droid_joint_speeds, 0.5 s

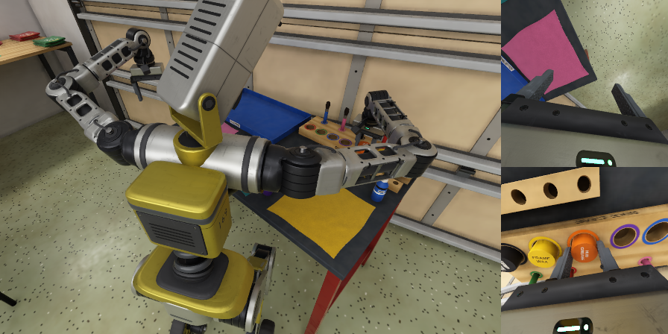R joints 77 61 -76 77 77 -83 40, 524 -436 56, 16 -7 -98, 42 91 0, 45. L joints 112 67 -91 93 -80 108 -132, 426 385 222, 0 0 -100, -36 93 0, 110. Torso joints 254. Base. Camera -349 -238 648, 72 22 -66, 27 -96 -3

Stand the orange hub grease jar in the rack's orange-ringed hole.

[0.00, 0.00, 0.00, 0.00, 0.00, 0.00, 0.00, 0.47, 0.00, 0.00, 0.00, 0.00, 0.00, 0.00, 0.00, 0.00, 0.000, 0.000, 0.000, 0.000]
